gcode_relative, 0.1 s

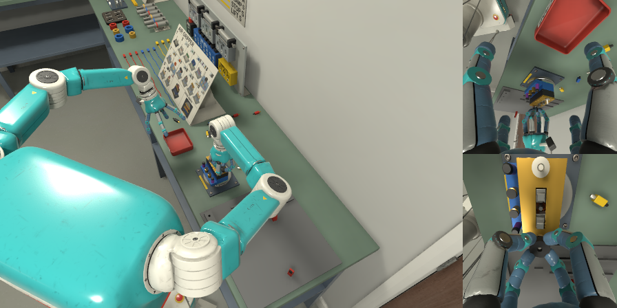R 501 -131 109, -3 -1 -100, 10 -100 0, 19, tips 0 -15 122, 15 0 122, 0 17 122, -17 0 122. L 567 137 168, -8 -44 -90, 81 49 -32, 126, tips 0 73 123, 73 0 123, 0 -73 123, -73 0 123. Base. Camera -145 -409 1057, 59 22 -77, 39 -92 3

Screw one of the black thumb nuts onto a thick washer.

T1 G91 G1 X0.0 Y0.0 Z0.0 A-0.2 B0.0 C-6.2 S3.8
T1 M100 (ring) -1.0 0.0 0.5
